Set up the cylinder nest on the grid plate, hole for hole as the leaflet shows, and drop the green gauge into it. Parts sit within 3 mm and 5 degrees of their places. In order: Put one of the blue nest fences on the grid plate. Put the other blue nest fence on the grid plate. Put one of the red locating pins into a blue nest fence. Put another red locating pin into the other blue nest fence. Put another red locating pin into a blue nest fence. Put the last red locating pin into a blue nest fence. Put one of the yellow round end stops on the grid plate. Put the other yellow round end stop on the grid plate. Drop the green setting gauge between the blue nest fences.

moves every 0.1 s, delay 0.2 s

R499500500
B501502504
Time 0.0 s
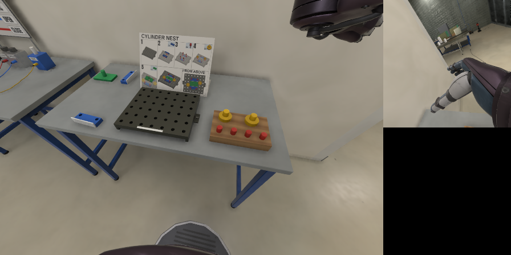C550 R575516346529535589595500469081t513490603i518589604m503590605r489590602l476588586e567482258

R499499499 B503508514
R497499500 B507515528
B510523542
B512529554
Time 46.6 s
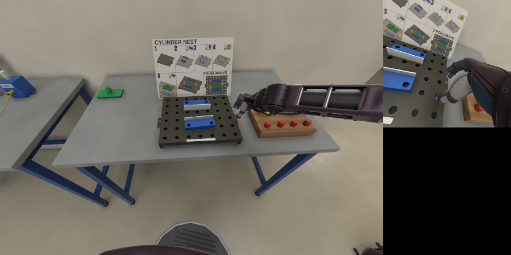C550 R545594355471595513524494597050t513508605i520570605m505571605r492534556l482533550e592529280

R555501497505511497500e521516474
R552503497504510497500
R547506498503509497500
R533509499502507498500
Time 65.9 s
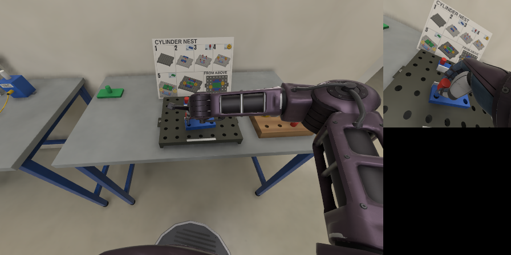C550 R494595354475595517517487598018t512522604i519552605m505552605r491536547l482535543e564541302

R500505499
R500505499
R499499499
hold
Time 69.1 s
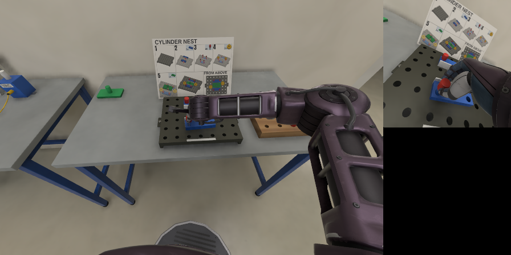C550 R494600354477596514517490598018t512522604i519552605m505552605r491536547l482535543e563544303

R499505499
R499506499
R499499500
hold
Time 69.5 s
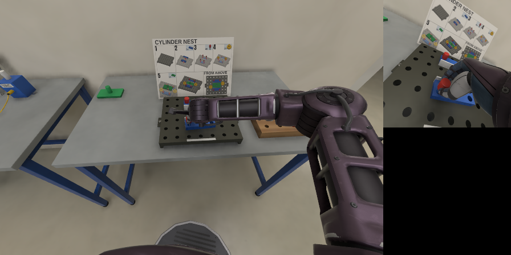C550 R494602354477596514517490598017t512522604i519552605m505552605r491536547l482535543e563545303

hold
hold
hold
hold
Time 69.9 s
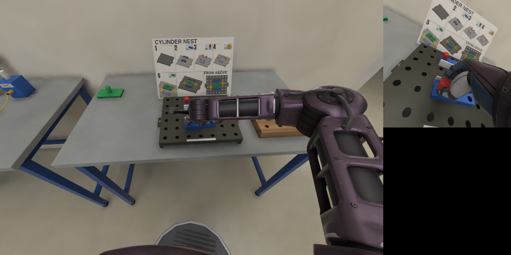C550 R494601354477596514517490598017t512522604i519552605m505552605r491536547l482535543e563545303

R499498499
R499497499
hold
hold
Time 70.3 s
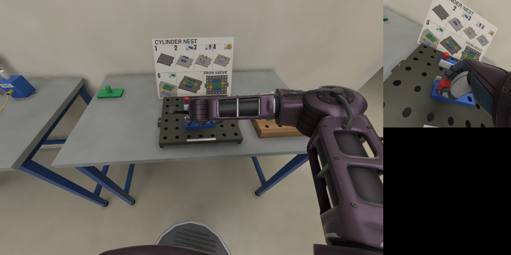C550 R494601354477596514517490598017t512522604i519552605m505552605r491536547l482535543e563545303

hold
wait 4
R498499499502500499500
R497500499
R498503498
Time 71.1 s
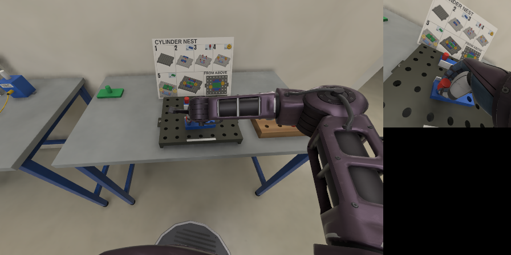C550 R494601354477596514517490598017t512522604i519552605m505552605r491536547l482535543e563545303

R499505499
R499505499
R499506499
R499507499
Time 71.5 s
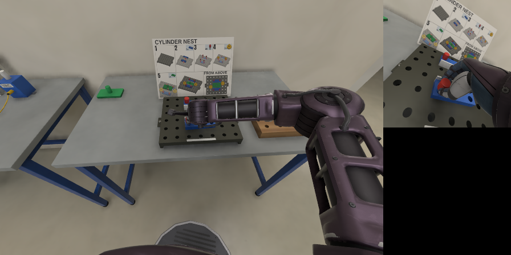C550 R494602354478596515517488598017t512522604i519552605m505552605r491536547l482535543e562545303

R499506500
R499505500
R500505500
R500506500
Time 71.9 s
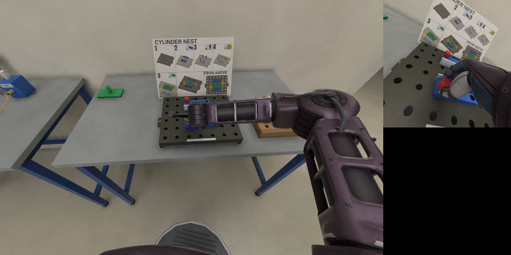C550 R494605354478596515517488598018t512522604i519552605m505552605r491536547l482535543e562547303

R499504500
R499500500
hold
hold
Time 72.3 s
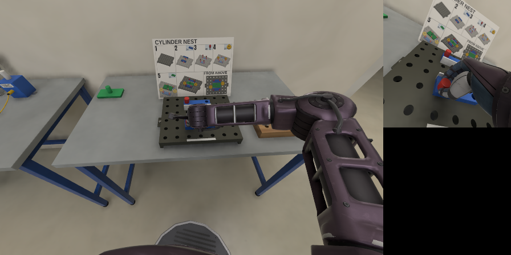C549 R494606354478596516517488598017t512522604i519552605m505552605r491536547l482535543e562548304

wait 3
Rt500515496i500494498m500494498
R499499500t500507498i500497499m500497499
Rt500499500i500501500m500501500
Rt500498500i499503500m500502500
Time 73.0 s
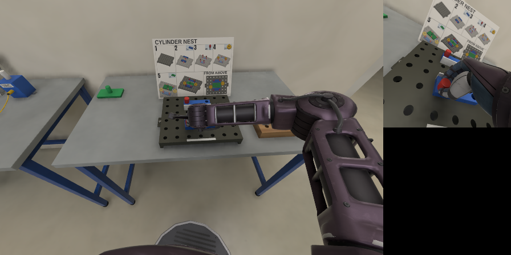C550 R494606354478596515517488598017t512522604i520552605m505552605r491536547l482535543e562548303

R499499499t500496500i499505500m500504500
Rt500494500i500509500m500509500r500500501l500499502
Ri500507500r500499503l500498503
Rt501499500m500505500r500498506l501498505
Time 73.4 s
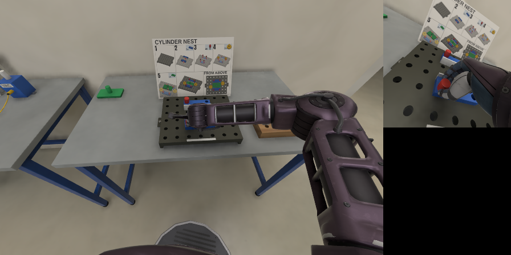C550 R494606354478596515517488598023t512519605i519554605m505554605r491536547l482535543e562548303

Rt501500500i500503500m500503500l501499502
R500491499t501493500i500509500m500509500l501500501
R501481499500501500500r500500502l500500501
R514474500501503500500t500494500
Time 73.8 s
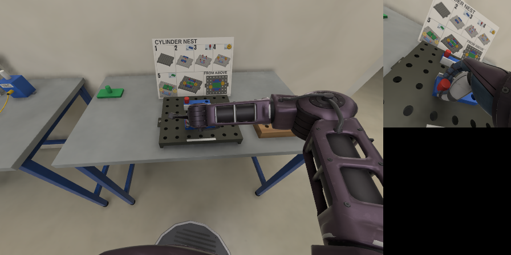C550 R494606354478596515517488598034t512515605i519562605m505562605r491534552l482533547e562548303

R532473500501506500500r500500502
R547479500501508501500l500500501
R554488500501509501500r500500502l501500501
R557495500501510500500l501500501
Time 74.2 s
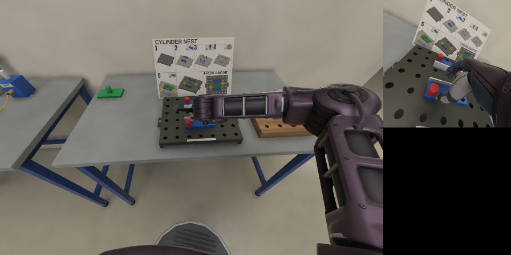C550 R500596354478596517521487597049t513508605i519570605m505570605r491534554l482533548e568542301

R557499500500510500500l501500501
R556500500501511500500l500500501
R556500501501511500500
R556500501501511500500e526498475
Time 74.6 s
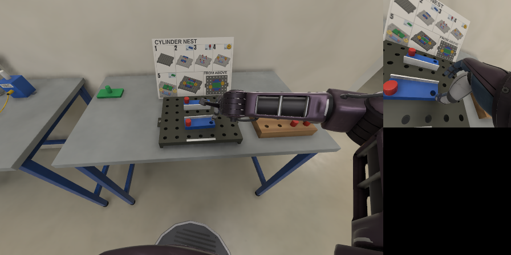C550 R523593355480596521534487593050t513508605i519570605m505570605r491534556l482533549e583541292

R557500501501512500500e525499474
R556499500501512500500e522501475
R556499500501511500500
R556499501501511499500
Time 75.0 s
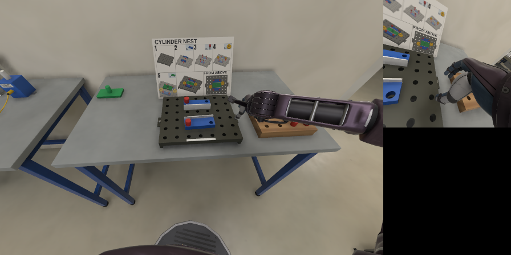C550 R548593356483595526549485586050t513508605i519570605m505570605r491534556l482533550e595541281

R556500500501511499500
R556500500501511500500
R557499501502511500500
R556499501502511499500
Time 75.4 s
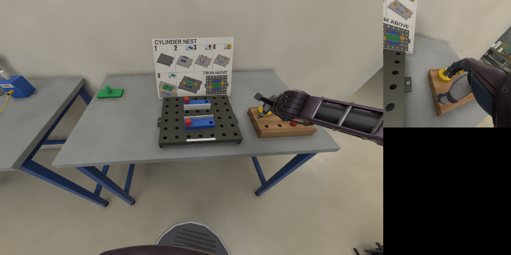C550 R571594356487595529562484577050t513508605i519570605m505570605r491534556l482533550e602542271

R556500501501510499500e507499486
R553503500501509500500
R549505500501508500500
R533510500
